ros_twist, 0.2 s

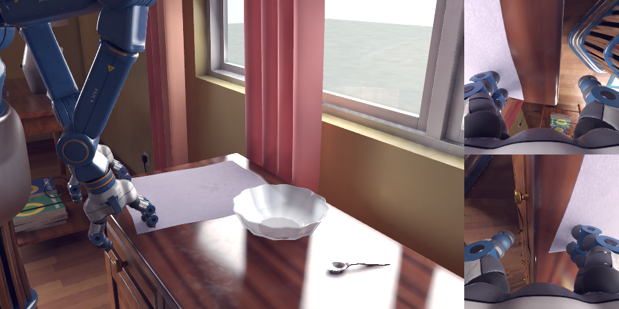R 88 -447 5, 21 -26 -94, 67 -66 33, 76, tips 0 -50 116, 15 49 117, -15 49 117. L 268 -286 6, 18 -13 -98, -67 71 -22, 105, tips 0 63 116, 15 -66 116, -15 -63 117. Camera -658 -856 483, 91 22 -35, 23 -97 0

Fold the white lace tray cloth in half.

right_twist: {linear: {x: -0.031, y: 0.021, z: 0.001}, angular: {x: -0.07, y: -0.07, z: 0.00}}
right_gripper: {position: 0.067}
right_thumb: {thumb_x: 0.000, thumb_y: 0.014, thumb_z: 0.000}
right_index: {index_x: 0.000, index_y: -0.015, index_z: 0.000}
right_middle: {middle_x: 0.000, middle_y: -0.014, middle_z: 0.000}
left_twist: {linear: {x: -0.049, y: 0.049, z: -0.008}, angular: {x: -0.10, y: -0.08, z: -0.01}}
left_gripper: {position: 0.096}
left_thumb: {thumb_x: 0.000, thumb_y: -0.015, thumb_z: 0.001}
left_index: {index_x: 0.000, index_y: 0.007, index_z: 0.001}
left_middle: {middle_x: 0.000, middle_y: 0.015, middle_z: 0.000}
